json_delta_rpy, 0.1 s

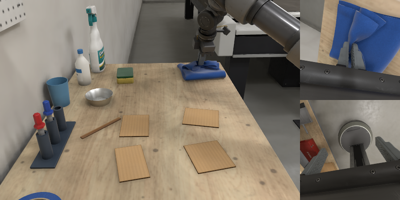R 379 0 183, 0 0 -100, 0 -100 0, 110. L 631 496 49, 37 5 -93, -92 -12 -38, 8. Camera -437 686 445, 88 2 -47, 1 -100 -2

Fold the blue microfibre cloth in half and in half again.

{"left": {"position": {"x": 3.4, "y": 0.4, "z": -3.5}, "rotation": {"roll": -0.1, "pitch": -0.5, "yaw": 0.0}, "grip": 0.04}}
